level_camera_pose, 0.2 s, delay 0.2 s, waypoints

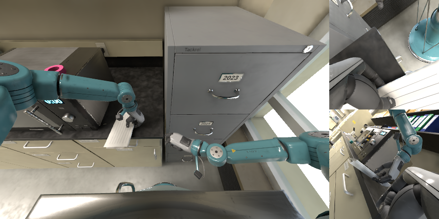R 13 516 213, -49 82 30, -70 -57 43, 0, tips 21 44 81, 17 48 125, 6 43 75. L -182 516 303, -57 81 -12, -79 -59 -16, 3, tips 15 -33 124, 15 -60 125, 6 -43 74. Camera 1450, 0 78 63, 100 0 0
R503629303451582530430443543000t500500500i500500500m500500500 L454629326443581488421441484003t500500500i500500500m500500500

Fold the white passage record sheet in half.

R503629303452582530430443543000 L457626325443581488421441484014t500507500i500493500m500499501
